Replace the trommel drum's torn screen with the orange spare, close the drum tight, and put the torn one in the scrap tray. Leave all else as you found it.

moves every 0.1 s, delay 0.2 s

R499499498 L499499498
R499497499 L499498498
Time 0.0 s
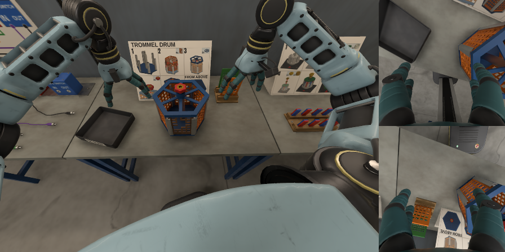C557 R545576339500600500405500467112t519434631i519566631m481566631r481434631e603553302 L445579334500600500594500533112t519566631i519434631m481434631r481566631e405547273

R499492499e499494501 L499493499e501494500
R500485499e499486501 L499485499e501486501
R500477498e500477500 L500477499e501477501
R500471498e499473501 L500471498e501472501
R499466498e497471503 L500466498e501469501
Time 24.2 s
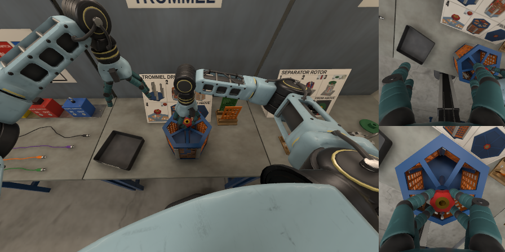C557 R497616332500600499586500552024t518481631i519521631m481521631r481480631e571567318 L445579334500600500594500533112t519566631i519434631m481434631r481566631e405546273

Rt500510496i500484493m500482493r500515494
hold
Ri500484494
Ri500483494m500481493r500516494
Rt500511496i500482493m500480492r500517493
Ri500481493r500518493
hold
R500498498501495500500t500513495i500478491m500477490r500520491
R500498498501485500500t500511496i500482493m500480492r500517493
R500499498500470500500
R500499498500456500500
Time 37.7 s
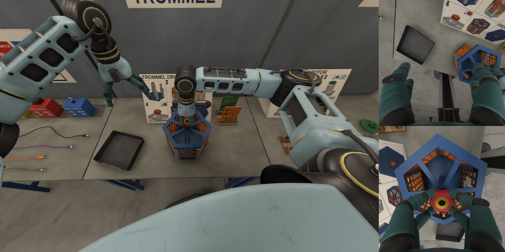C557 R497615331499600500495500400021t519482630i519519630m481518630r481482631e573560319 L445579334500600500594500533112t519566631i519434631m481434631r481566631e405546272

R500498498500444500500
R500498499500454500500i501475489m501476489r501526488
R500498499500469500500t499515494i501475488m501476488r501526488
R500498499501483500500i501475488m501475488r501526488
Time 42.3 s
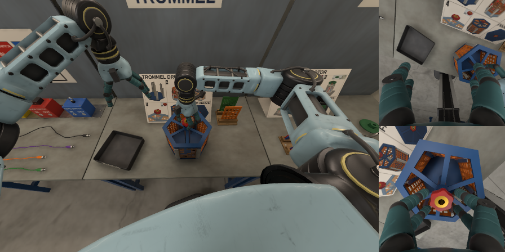C557 R497614331500600500558500418045t519469631i519531631m481531632r481470631e573559319 L445579334500600500594500533112t519566631i519434631m481434631r481566631e405546273

R500499499500561500500
R500499499499562500500
R500500499499562500500
R500500499500562500500e499502500
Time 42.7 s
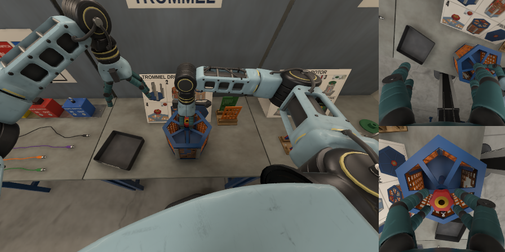C557 R497615331499600500497500400045t519469631i519531631m481531632r481470631e573560319 L445579334500600500594500533112t519566631i519434631m481434631r481566631e405546273

R500500499500561500500
R500499499500561500500
R500500499500561500500
R500500499500561500500
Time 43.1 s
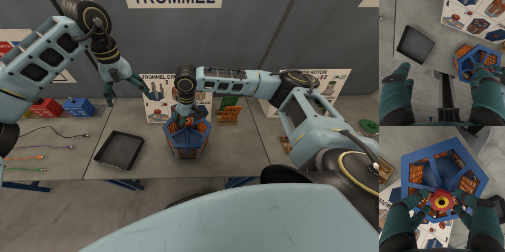C557 R497615331499600500423500436045t519469631i519530631m481531632r481470631e573561319 L445579334500600500594500533112t519566631i519434631m481434631r481566631e405546273

R500500499500561500500e499502500
R500500498500561500500
R500500498500561500500
R501500498500562500500
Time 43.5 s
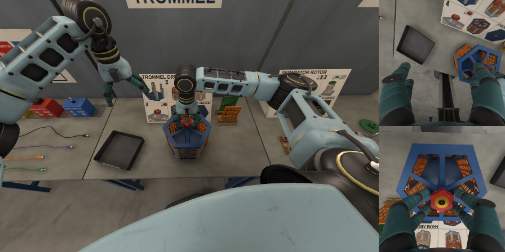C557 R496615332500600500400500505045t519469631i519530631m481531632r481470631e572563319 L445579334500600500594500533112t519566631i519434631m481434631r481566631e405546273

R501499499500562500500
R500499499500561500500
R500500499500561500500e498503500
R500500499501561500500
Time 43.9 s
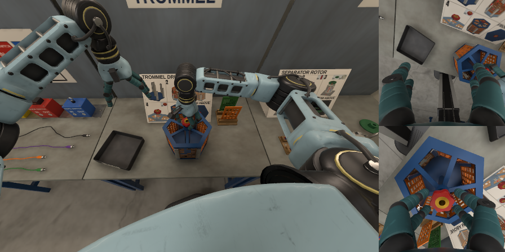C557 R497615332500600500431500572045t519469631i519530631m481531632r481470631e572565318 L445579334500600500594500533112t519566631i519434631m481434631r481566631e405546273

R500500499501561500500
R500499499500561500500
R500499498500562500500
R500499498500562500500e498504499
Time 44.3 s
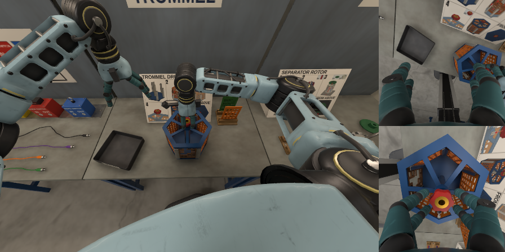C557 R497615332501600500488500599045t519469631i519530631m481531632r481470631e572566318 L445578334500600500594500533112t519566631i519434631m481434631r481566631e405546273

R500500498501558500500
R500500499500548500500
R500500499500534500500
R500499499500519500500
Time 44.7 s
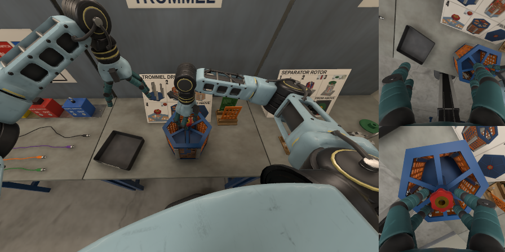C557 R497615332501600500566500575045t519469631i519530631m481531632r481470631e572568318 L445579334500600500594500533112t519566631i519434631m481434631r481566631e405547273

hold
hold
hold
Rt500504500i500496500m500496500r500503500
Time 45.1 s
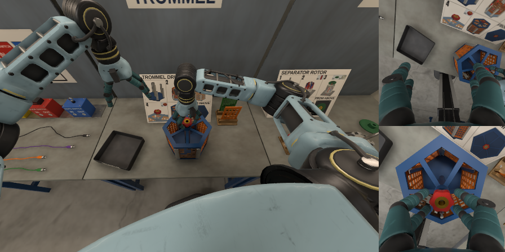C557 R497615332500600500586500551045t519469631i519530631m481531632r481470631e572569317 L445579334500600500594500533112t519566631i519434631m481434631r481566631e405547273

Rt500512500i500488500m500487500r500512500
Rt500512500
Rt500505499i500492498m500492498r500507499
Rt500503500i500497500m500497500r500502500
Rt500506498i500493498m500492498r500506498
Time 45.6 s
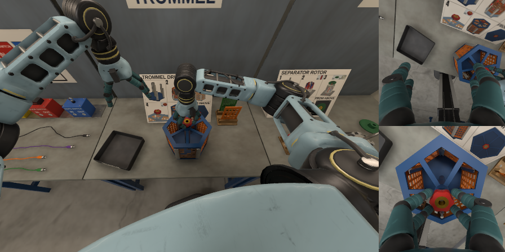C557 R497615332500600500586500551028t519478632i519523631m481522632r481477631e572569318 L445579334500600500594500533112t519566631i519434631m481434631r481566631e405547273

Rt500513496i500483494m500482494r500517494
Rt500519492i500472488m500472487r500528488
Rt500519492i500472487m500472487r500527488
Rt500517493i500475489m500475488r500525489
Rt499515494i500477490m500476489r500523490
Rm500477490r500522491
Rt499514495i500478491m500478490r500521491
hold
Ri500479491r500521492
hold
Rm500479491r500520492
R500499498500492500500t500514495
R500500498500481500500t500513495i500480492
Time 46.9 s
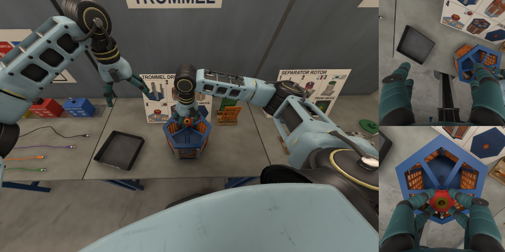C557 R497615332501600500586500551021t519482630i519519631m481518631r481481630e572569317 L445579334500600500594500533112t519566631i519434631m481434631r481566631e405547273

R500500498500465500500
R500499498500451500500
R500499498500443500500e500494502
R500499498500439500500
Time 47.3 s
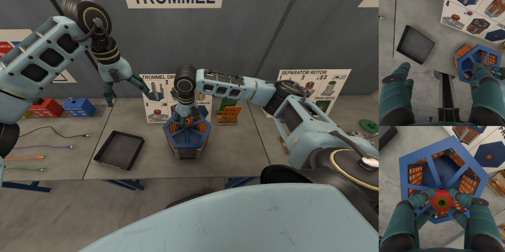C557 R497615332501600500574500567021t519482630i519519631m481518631r481481630e572569317 L445579334500600500594500533112t519566631i519434631m481434631r481566631e405547273

R500499498500439501500
R500499498500438501500
R500499498500439500500e500492502
R500499498500438500500
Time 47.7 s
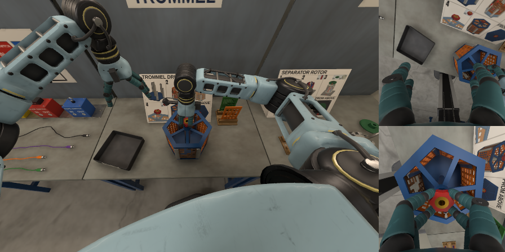C557 R497615332500600500503500600021t519482630i519519631m481518631r481481630e572567318 L445579334500600500594500533112t519566631i519434631m481434631r481566631e405546273

R500499498500439500500
R500499498500439500500
R500499498500439500500
R500498498500438500500
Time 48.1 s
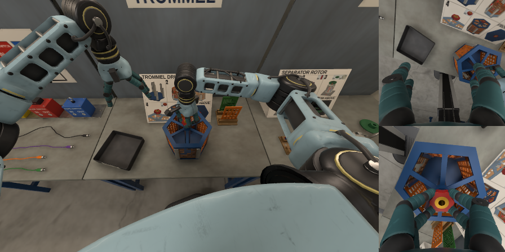C557 R497615332500600501441500581021t519482630i519519631m481518631r481481630e572564318 L445579334500600500594500533112t519566631i519434631m481434631r481566631e405546273

R500498498500438500500
R500498498500438500500e498492502
R500498498500439500500
R500498499500439500500
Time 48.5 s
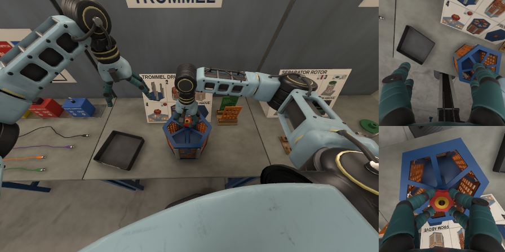C557 R496615331499600501401499510021t519482630i519519631m481518631r481481630e573563318 L445579334500600500594500533112t519566631i519434631m481434631r481566631e405546273

R500498498500439499500
R501498498500438499500
R501498498500438500500
R501497499500439500500
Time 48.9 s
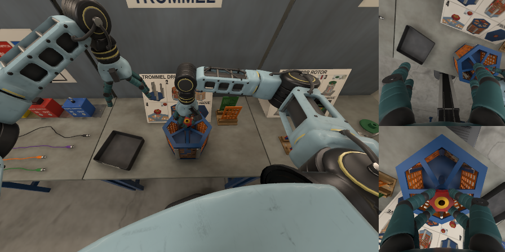C557 R497615331499600500420500440021t519482630i519519631m481518631r481481630e573561319 L445578334500600500594500533112t519566631i519434631m481434631r481566631e405546273

R501497499500439500500
R501497499500439500500e499495501
R501497499500438500500
R501497499501438500500
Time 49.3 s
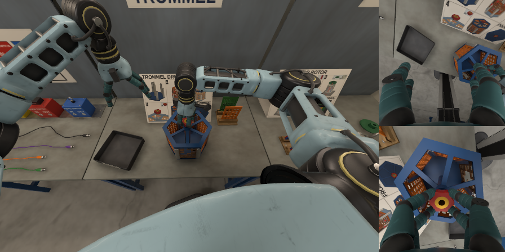C557 R497615331499600499482499402021t519482630i519519631m481518631r481481630e573561319 L445579334500600500594500533112t519566631i519434631m481434631r481566631e405546273

R500497498501438500500
R500497498501439500500e500495501
R500497498500447500500t499513496i501479491m501479491r501520492
R500497499500458500500
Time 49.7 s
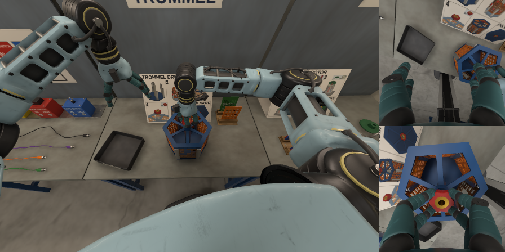C557 R497615331500600499554499416021t519482630i519519631m481518631r481481630e573560319 L445579334500600500594500533112t519566631i519434631m481434631r481566631e405546273

R500497499500474500500
Rt499512496i501480492m501480492r501520492
R500497498501496500500i501481492m501481492r501518493
Rt499511496i501482493m501482493r501518493
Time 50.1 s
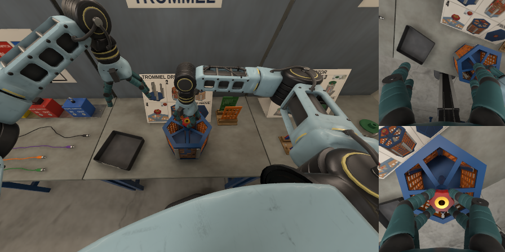C557 R497615331500600499587499450021t519482631i519519631m481518631r481481630e572559319 L445579334500600500594500533112t519566631i519434631m481434631r481566631e405546273

Ri501483493m501482493r501517493
R500499498i501483493m501483493r501516493
Rt500510497i501483494m501483493r501516494
Ri501483494m501483493r501516494
Ri501483493m501483493r501517494
hold
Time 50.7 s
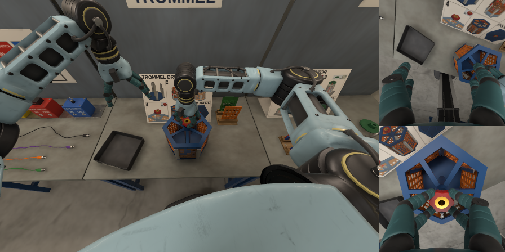C557 R497615331500600500587500451021t519481631i519519631m481518631r481481630e572559319 L445579334500600500594500533112t519566631i519434631m481434631r481566631e405546273

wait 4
Rt499506498i501490497m501490497r501509497
Rt500501500i500499500m500499500r500501500
Rt500498500i500502500m500502500r500498500
Rt500496500i500504500m500504500r500496500
R500500499t500491500i500509500m500510500r500491500
R500500499t500488500i500512500m500512500r500488500
Rt500492500i500508500m500509500r500493500
Rt500497500m500504500
hold
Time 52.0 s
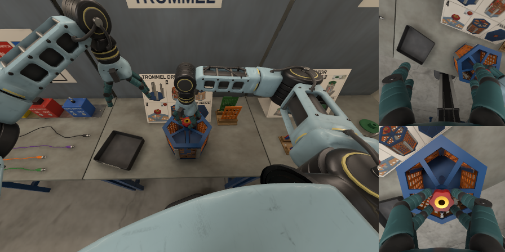C557 R497615331500600500587500451038t519473631i519527631m481526631r481473631e572559320 L445579334500600500594500533112t519566631i519434631m481434631r481566631e405546273

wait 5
R500499499500505500500
R500498499500514500500
R500498499500528500500
R500498499500543500500
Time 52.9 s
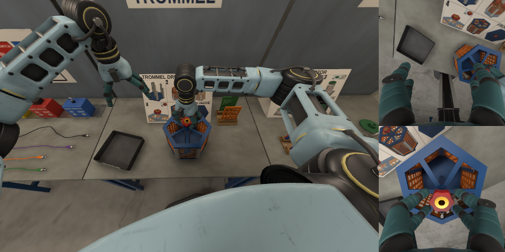C557 R497615331500600500587500450045t519469631i519531631m481530631r481469631e572559320 L445579334500600500594500533112t519566631i519434631m481434631r481566631e405546273

R500499499500554500500
R500499499500560500500
R500500499500561500500e499502500
R500500499500561500500
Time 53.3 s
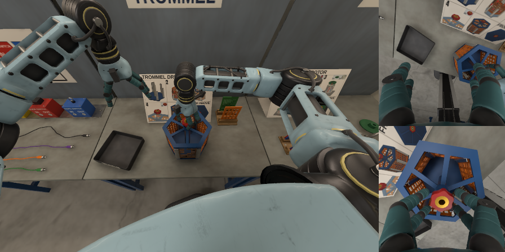C557 R497614331500600500556500417045t519469631i519531631m481530631r481469631e572560319 L445579334500600500594500533112t519566631i519434631m481434631r481566631e405546273

R500500498500561500500
R500500498500561500500
R500500498500562500500
R500500499500562500500e499502500
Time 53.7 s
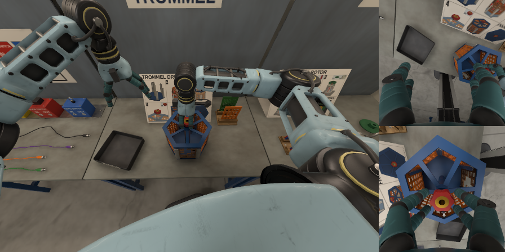C557 R497614331500600500486500401045t519469631i519531631m481530631r481469631e572561319 L445579334500600500594500533112t519566631i519434631m481434631r481566631e405546273

R500499499500561500500
R500499499500561500500
R500499498500561500500
R500499498500561500500
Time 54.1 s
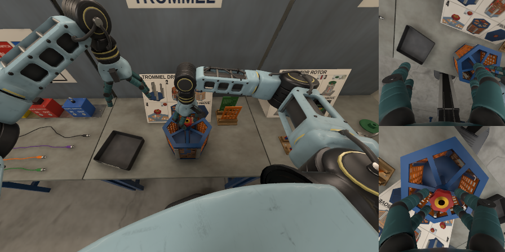C557 R496614331500600500422500438045t519469631i519531631m481530631r481469631e572562319 L445579334500600500594500533112t519566631i519434631m481434631r481566631e405546273

R500500498500561500500
R500500499500562500500e498502500
R500500499500562500500
R500500499500561500500
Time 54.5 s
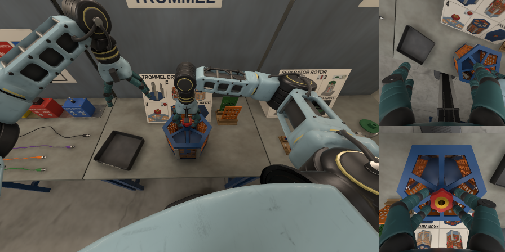C557 R496614331500600500400500507045t519469631i519531631m481530631r481469631e572564319 L445579334500600500594500533112t519566631i519434631m481434631r481566631e405546273

R500500498500561500500
R500500498500561500500
R500499499501561500500
R500499499501561500500e499502500
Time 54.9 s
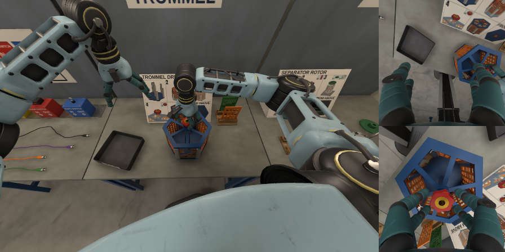C557 R496615332500600500425500566045t519469631i519531631m481530631r481469631e572565318 L445579334500600500594500533112t519566631i519434631m481434631r481566631e405547273

R501500499500561500500
R501500499500562500500
R501500499500562500500
R500499499501562500500
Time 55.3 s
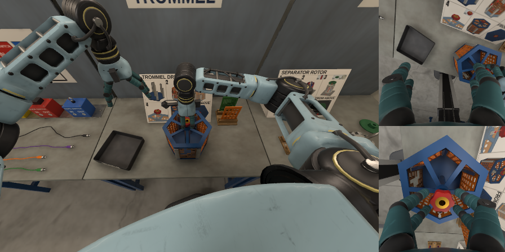C557 R497614332501600500490500600045t519469631i519531631m481530631r481469631e572566318 L445579334500600500594500533112t519566631i519434631m481434631r481566631e405547273

R500500499501556500500
R500500499500547500500
R500500498500533500500
R500500499500518500500
